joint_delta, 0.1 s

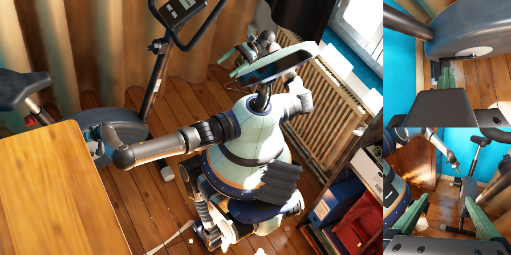R joints 49 34 -18 118 -70 86 -28, 355 -55 806, -9 90 -42, 99 12 4, 80. L joints 23 94 -53 100 49 -37 29, 417 588 512, 50 32 -81, 0 -93 -37, 0. Torso joints 5. Camera -711 797 2072, 51 -35 -79, -44 -89 11

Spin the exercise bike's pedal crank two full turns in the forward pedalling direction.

L492499485498462512543501
